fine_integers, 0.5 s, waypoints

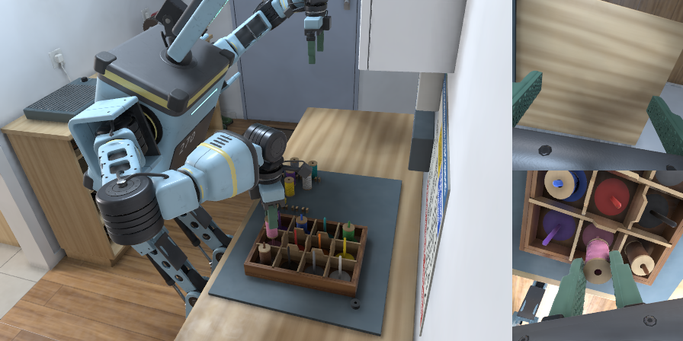R 422 -243 107, 0 -1 -100, 52 -86 0, 25. L 401 344 308, 0 0 -100, 0 100 0, 110. Base. Camera 700 -957 751, -33 77 -55, 94 33 -9
42163,-24334,10681,30204,8413,-87,2541,40056,34414,30789,2,-31397,-20,11000,0,0,0

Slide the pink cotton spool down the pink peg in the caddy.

42191,-24327,6849,30148,8490,65,1843,40066,34403,30847,11,-31426,8,11000,-30,-34,-2
